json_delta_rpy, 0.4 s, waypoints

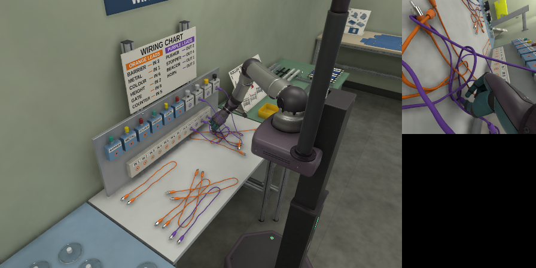R 575 -233 26, 47 5 -88, -9 100 0, 0, tips 14 37 123, 17 57 124, 7 44 73, -10 40 63, -21 40 57. Base. Camera -253 1022 1055, 49 -66 -58, -80 -59 0

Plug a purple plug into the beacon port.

{"arm": {"position": {"x": 0.0, "y": 0.0, "z": -0.2}, "rotation": {"roll": 0.0, "pitch": 0.1, "yaw": 0.0}, "grip": 0.12, "thumb": {"thumb_x": 1.0, "thumb_y": -9.0, "thumb_z": 2.0}, "index": {"index_x": -1.6, "index_y": 6.1, "index_z": 1.2}, "middle": {"middle_x": 0.0, "middle_y": 0.1, "middle_z": 1.8}, "ring": {"ring_x": 0.0, "ring_y": 0.0, "ring_z": 2.4}, "little": {"little_x": -0.1, "little_y": -1.1, "little_z": 2.5}}, "base": {"forward": 0.2, "left": 0.0, "turn_left": 0.0}}
